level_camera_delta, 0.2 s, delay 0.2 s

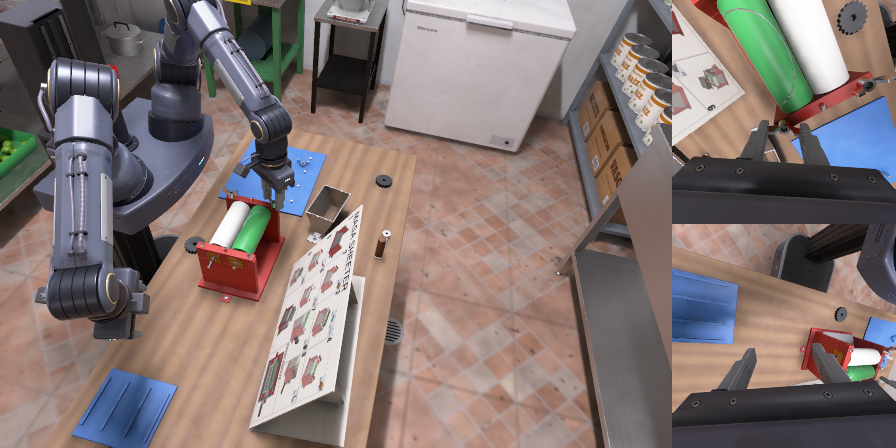R -306 728 427, -3 91 42, -7 -42 90, 72. L -92 773 782, 0 100 0, -66 0 75, 39. Base. Camera 933, 6 73 68, 100 -8 0

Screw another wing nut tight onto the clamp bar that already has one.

R500500500 L499501500500575500489
